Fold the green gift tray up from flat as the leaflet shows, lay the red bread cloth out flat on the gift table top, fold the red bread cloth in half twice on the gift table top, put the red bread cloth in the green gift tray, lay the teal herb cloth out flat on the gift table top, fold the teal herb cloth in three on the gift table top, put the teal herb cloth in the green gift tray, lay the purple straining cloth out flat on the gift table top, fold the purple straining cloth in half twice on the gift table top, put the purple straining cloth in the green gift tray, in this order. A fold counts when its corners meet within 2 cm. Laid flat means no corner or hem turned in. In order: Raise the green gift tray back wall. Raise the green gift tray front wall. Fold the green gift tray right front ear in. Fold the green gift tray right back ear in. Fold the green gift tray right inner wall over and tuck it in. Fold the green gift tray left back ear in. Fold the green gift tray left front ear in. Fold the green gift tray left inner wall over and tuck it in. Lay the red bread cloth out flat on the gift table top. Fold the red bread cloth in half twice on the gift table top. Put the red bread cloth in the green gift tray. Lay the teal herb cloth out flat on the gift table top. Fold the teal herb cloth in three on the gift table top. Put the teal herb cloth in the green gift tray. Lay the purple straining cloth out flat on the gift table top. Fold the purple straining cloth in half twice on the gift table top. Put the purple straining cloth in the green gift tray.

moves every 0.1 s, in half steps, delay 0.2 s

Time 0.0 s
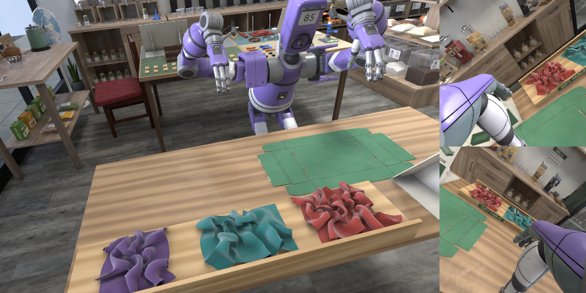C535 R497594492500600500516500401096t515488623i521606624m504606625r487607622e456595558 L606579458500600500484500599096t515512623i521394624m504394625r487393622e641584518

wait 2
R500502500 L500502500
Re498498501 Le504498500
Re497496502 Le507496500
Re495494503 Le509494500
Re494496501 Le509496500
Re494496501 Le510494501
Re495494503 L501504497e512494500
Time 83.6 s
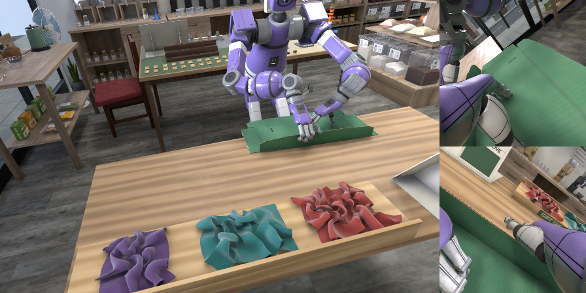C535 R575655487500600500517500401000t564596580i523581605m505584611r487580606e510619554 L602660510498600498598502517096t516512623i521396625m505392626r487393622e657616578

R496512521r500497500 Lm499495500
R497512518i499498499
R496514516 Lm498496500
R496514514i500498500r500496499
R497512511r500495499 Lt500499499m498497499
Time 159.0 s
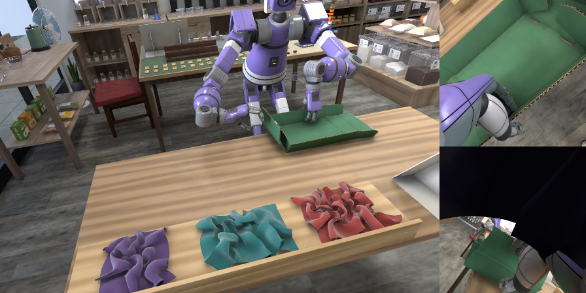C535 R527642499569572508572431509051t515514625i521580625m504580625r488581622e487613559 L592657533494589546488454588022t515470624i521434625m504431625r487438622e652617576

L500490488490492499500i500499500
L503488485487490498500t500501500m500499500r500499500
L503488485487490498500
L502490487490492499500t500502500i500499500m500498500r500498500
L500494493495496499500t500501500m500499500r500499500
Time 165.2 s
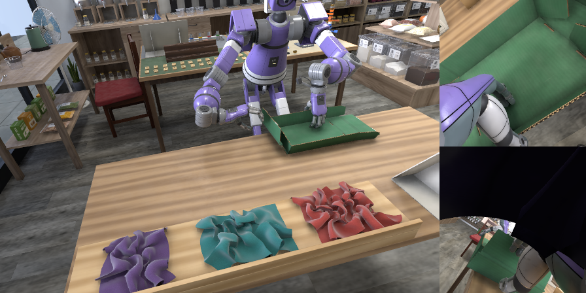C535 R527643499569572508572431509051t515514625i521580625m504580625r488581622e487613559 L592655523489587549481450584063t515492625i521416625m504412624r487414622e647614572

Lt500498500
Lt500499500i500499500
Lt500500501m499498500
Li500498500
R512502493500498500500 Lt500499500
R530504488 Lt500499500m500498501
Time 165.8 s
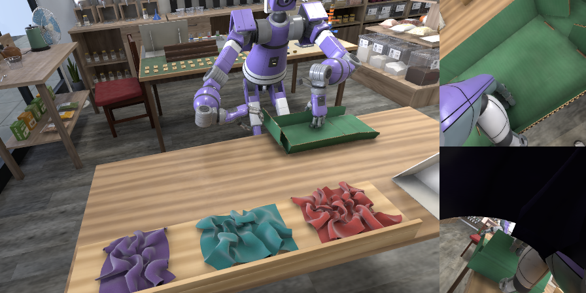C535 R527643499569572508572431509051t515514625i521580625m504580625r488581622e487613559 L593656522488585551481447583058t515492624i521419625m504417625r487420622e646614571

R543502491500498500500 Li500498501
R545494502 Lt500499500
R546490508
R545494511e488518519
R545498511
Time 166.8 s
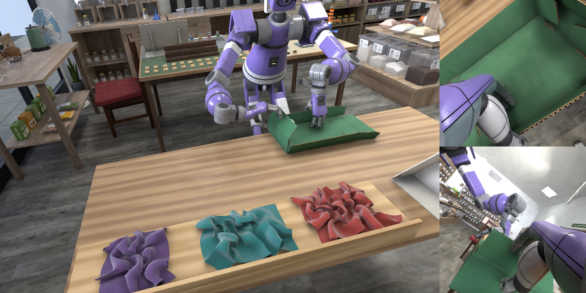C535 R547642501568572509572431510051t515514625i521579625m504580625r488581622e489619562 L593656522488585551481447583060t515493625i521419626m504417625r487420622e646614571

R515516503498500520500
R513518502499500522500
R510518501498500524500
R507518500497500527500i500499500
R504514500498500520500
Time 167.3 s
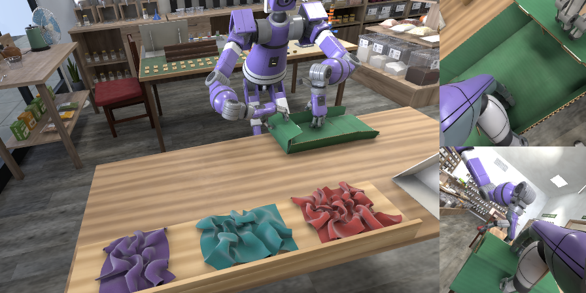C535 R552646502558581508581442511051t515514625i521581625m504580625r488581622e489619562 L593656522488585551481447583060t515493625i521419626m504417625r487420622e646614571

hold
Rm500501501
hold
R502506499m500501502
R502510499500500507500
R502514499497500515500e494490497
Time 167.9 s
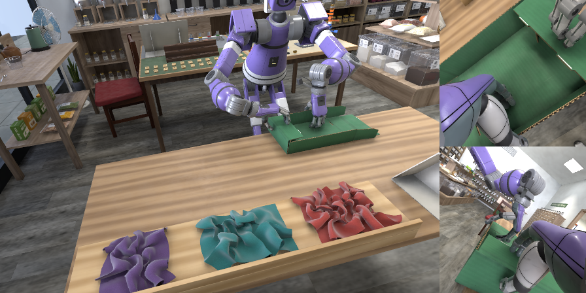C535 R553648502547588506587453512051t515514625i521580625m504580625r488581622e488618562 L593656522488585551481448583060t515493625i521419626m504417625r487420622e646614571

R500518500498500517500e493488495
R499520498500500516500 Le502498499
R499516498500500512500
Rm499498501
Rm499497501
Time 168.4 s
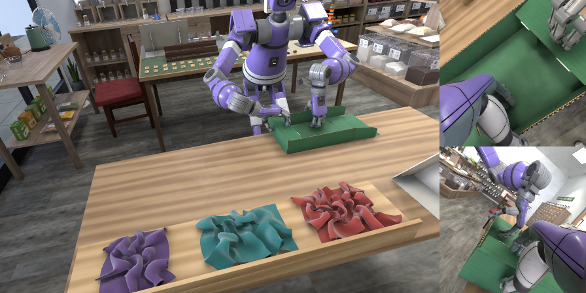C535 R553649502538592505591461512052t515514625i521580625m504582625r488581622e487616561 L593656522488585551481448583060t515493625i521419626m504417625r487420622e647614571

hold
Rm499496501 Li500497500
L500502504499502498500t501500500i500496500m500497500r500498500
Rm499495501 L500492507492502498500t500499500r500496500
L499482510486500496500t500505500i500491500m500493500r500488500
L500476507485498497500t500501500i500496500m500498500r500493500
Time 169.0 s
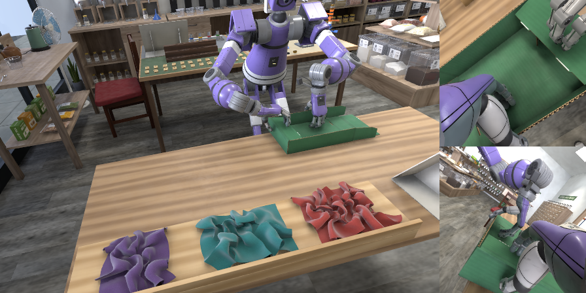C535 R553649502538593504592462513052t515514625i521580625m504582625r488581622e487616561 L592655523489586550481448584061t515493625i521418626m504416625r487420622e647613571

Ri500500501m499494501 L500464500479500496500t500506500i500493500m500494500r500491500
L502450492473500493500t500502500i500498500m500498500r500497500
L504438486467500491500t500507500i500493500m500493500r500492500
Rm499494500 L504440484466500492500t500509500i500491500m500491500r500491500
R499518498m499493500 L508464466468500493500
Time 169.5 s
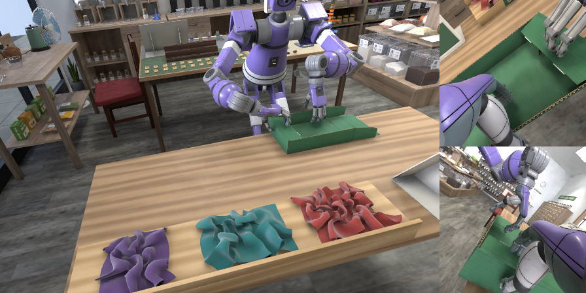C535 R553649502538593504592462513052t515514625i521580626m504582625r488581622e487616561 L593649524492593536480463590072t515497625i521409626m504409625r487409622e651612572

Ri500499499 L514488439471500494500t500502500i500498500m500498500r500498500e505484497
Rm500493500 L518504423474500494500t500502500i500499500m500498500r500498500
L520508417471500494500
L518510418471500494500
L517508421471500494500i500499500m500499500
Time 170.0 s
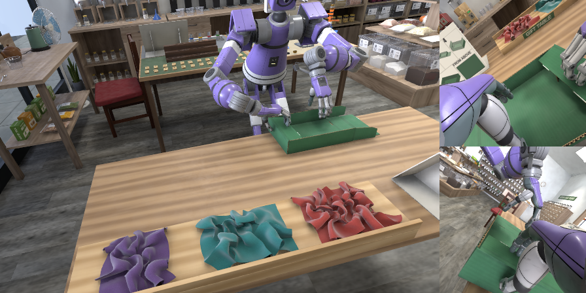C535 R553649502538593504592462513052t515514625i521580626m504581625r488581622e487616561 L595639513498600507478492597089t515505625i521401626m504401625r487400622e653607571

L519508420471500494500m500499500
Ri500501500m500493500 L520510422471500494500e494502497
L513528446474500494500e498512504
Rm499492501 L506548474476500495500r500499500
L500560493480500498500
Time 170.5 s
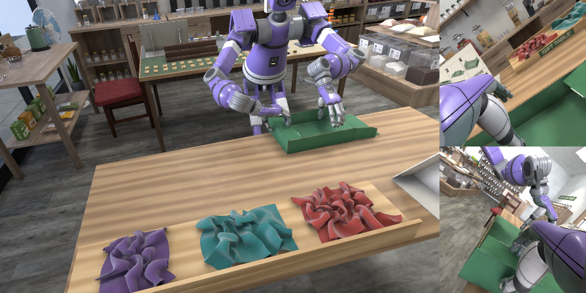C535 R553649502538593504592462513051t515514625i521579625m504581625r488581622e487616561 L601640491504598482478519596094t515508624i521398626m504399625r487398622e651608571

L499562498482500497500
L499544503489500497500
Rm500492500 L498522508
L497506511
L498504513500500500500
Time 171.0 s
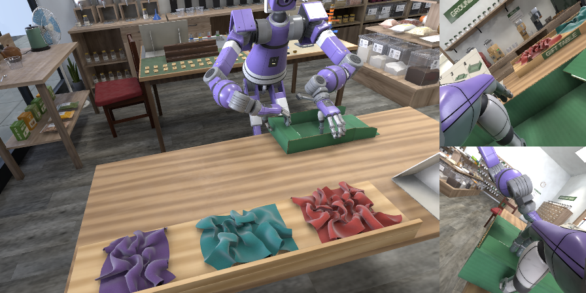C535 R553649502538592504592462513052t515514625i521580625m504581626r488581622e487616561 L602653485509593463479538590094t515508624i521399626m504398625r487397622e651616575

L498506508
L499510503497500499500
L499512498
Rm500492499 L499514498
L499512498500500500500
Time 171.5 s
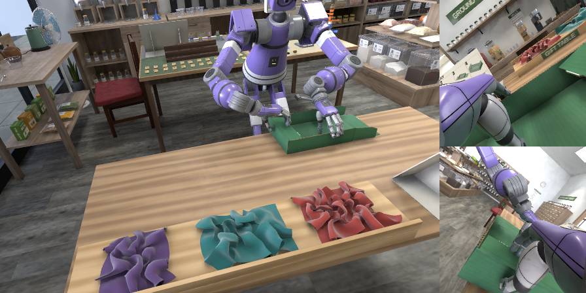C535 R553649502538592504592462513052t515514625i521580625m504581626r488581622e487616561 L601654488509592462479539590095t515508624i521398625m504398625r487397622e651618576

Rm500491499
Lt501500500i500503500
hold
Lt501501500
Li501501500
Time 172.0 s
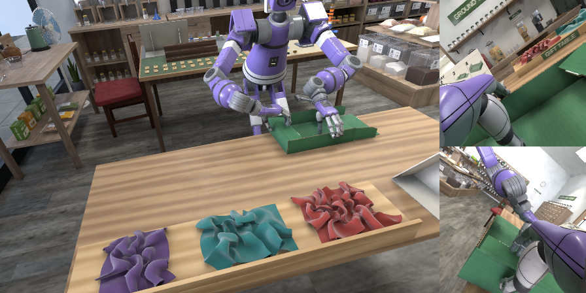C535 R553649502538593504592462513052t515514625i521580625m504580625r488581622e487616561 L601654488508592461479540589095t514508624i521397625m504398625r487397622e651618576

R496516498
R497504499502500496500 Lt502502500i500500501
R497492499505500488500m499491500 Li500499501
R495486499506500483500
R495488499503500482500m500496500
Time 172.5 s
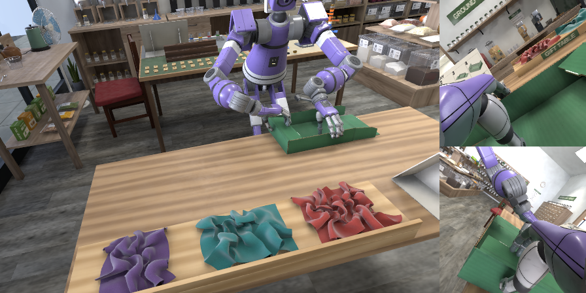C535 R553649502539592504591461513051t515514625i521580625m504579625r488581622e487616561 L601655488508592461479539589094t514508624i521399625m504398625r487397622e651618576

Rm500499500
R499500498501500497500m501500500 Lt503500500
Rm501502500 Li500502500
Rm501503500 Li500503500
Rm500504500
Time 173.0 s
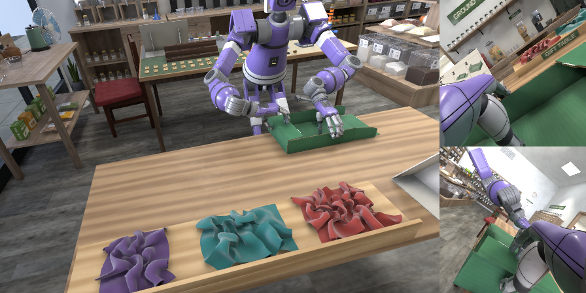C535 R553647502549587507586450512049t515513625i521580625m503574625r488581622e488617562 L601654487508592461479540589096t514509624i521397625m504398625r487397622e651618576

Rm500504500
Rm500504500 Lt503498501
Li499503500
Rm500502500 Li499503500
Lt504497501i499503500
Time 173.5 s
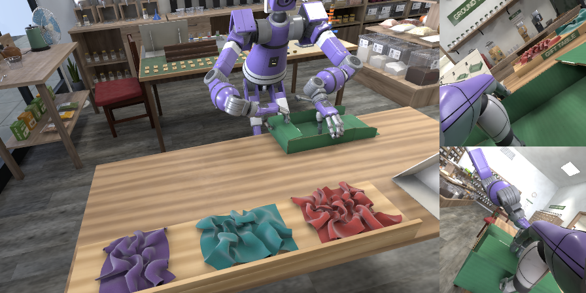C535 R553647502549587507586450512051t515514625i521580625m504578625r488581622e488617561 L601654487509592461479540589096t514510623i521398625m504398625r487397622e651618576

R502504499499498503500m500501501 Lt503498501i500500499r500501500
R503512498499496510500 Lt501493502i500502501m500502500r500505500
R506518499497494515500 Lt500489502i500505501m500504500
R504522500498496517500
R499522498497498515500 Lm500503500r500503500
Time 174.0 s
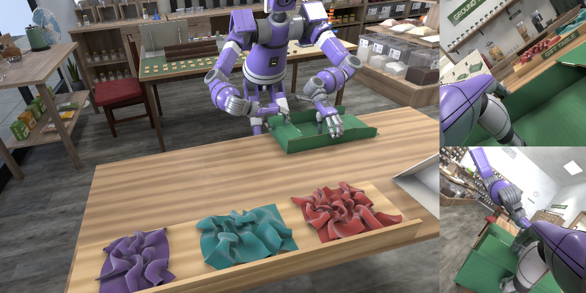C535 R553647502547588507587453513052t515514625i521580625m504581625r488581622e488617561 L601655487509592461479540589095t515508624i521398625m504399625r487399622e651618576

R497520499497500515500 Lt500495501r500503500
R497516499498500513500 Lt500499500i500502501
hold
Ri500499500m499498500 Lt500501500i500502501
Lt500501500i500503501m500499500
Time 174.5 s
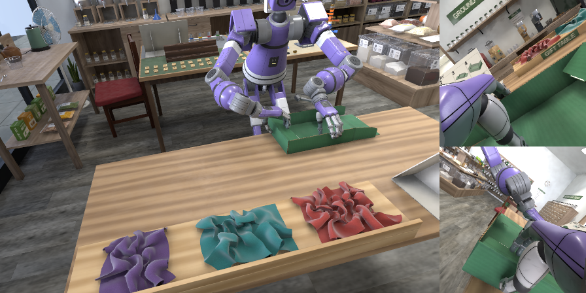C535 R553652502534594505592465516052t515514625i521580625m504582626r488581622e489616560 L601655488508592462479539590086t515502625i521399625m504403625r487405622e651618576

Lt500502500
R499506498500500504500t500502499m500499499r500495500
R502506499498498513500t500508499i500496500m500497499 Li500502500
R505506497498496520500
R505506497497496523500t500506500i500496500r500499500
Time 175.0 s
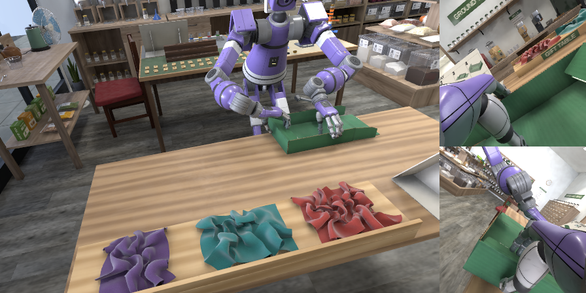C535 R552652502533594505593466516052t515514624i521580625m504582625r488580622e489615559 L601655487508592461479540589088t515503626i521397625m504402625r487405622e651618576

R503508498497496523500t500504500i500496500m500497500r500499500 Lt500502499
R502508499496496521500r500499500
R499508498497498518500
R499510498498498520500r500499500
R497510499497498523500r500499500
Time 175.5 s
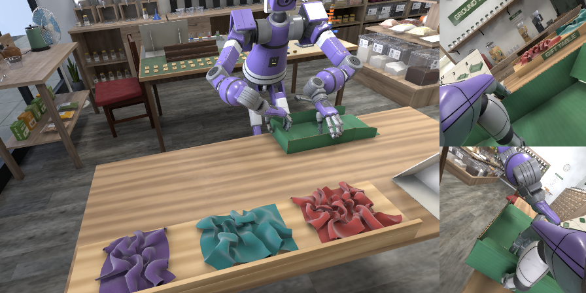C535 R553653501515599503597484521040t515522624i521576625m504578625r488576622e491612556 L601654487509592461479540589089t515504625i521397625m504402625r487405622e651618576

R493510500493500525500
R490510499493500525500r500499500
R492510498496500521500
R495506499497500515500t500503499i500495499m500497500r500499500
Rr500499500
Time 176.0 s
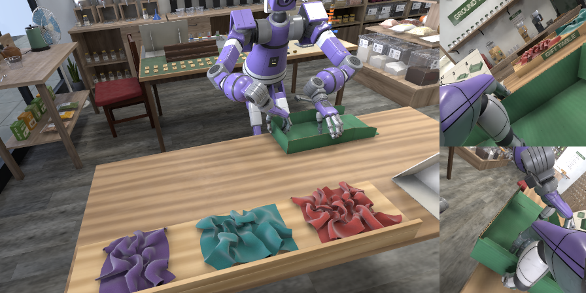C535 R551655501498600499598502522038t515523624i521576625m504577625r488575622e492610555 L601655487508592461479540589090t515505625i521398625m504402625r487405622e651618576

Rt500503500i500495500m500497500
Rr500499500
Rm500497500r500499500
Rt500501500i500496500r500499500
Rr500499500
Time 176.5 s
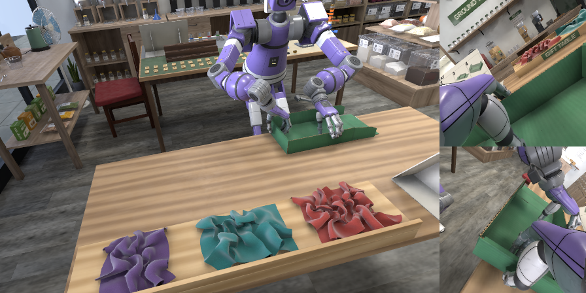C535 R550655501490599497597511521033t515526623i521574625m504575625r488574622e493609554 L601654487508592461479540589090t515505625i521398626m504402625r487405622e651618576

Rr500499500
hold
Rr500499500
Rt500502500i500494499m500496500
Rr500499500
Rr500499500
Rt500502499r500499500 L501512502
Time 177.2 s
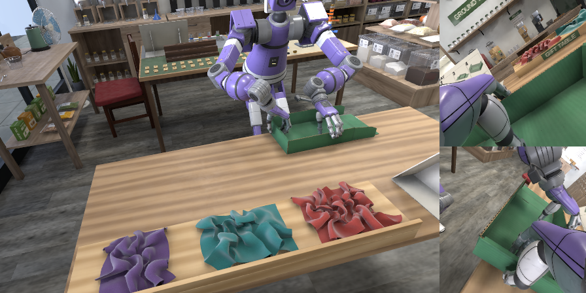C535 R550655501489599498597511521031t516528623i521573625m504574625r488573622e493609554 L601654487508592461479540589090t515505625i521399626m504402625r487405622e651618576

Rr500499500
Rr500499500
hold
R496502498501500495500t500501500i500495499m500497499r500499500
R494500497504500484500
R492500498506500478500r500499500
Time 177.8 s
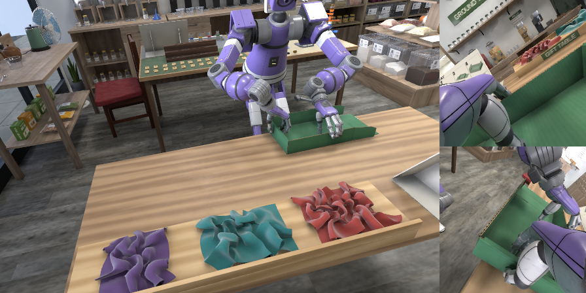C535 R550655501490599498597511522027t516530623i521571625m504572625r488571622e493609554 L601654487508592461479540589090t515505625i521399626m504402625r487405622e651618576

R494500497505500476500
R494500497503500482500r500498500
Re494496501
Rt500502500i499495500m501497500
Rt500503500r500498499
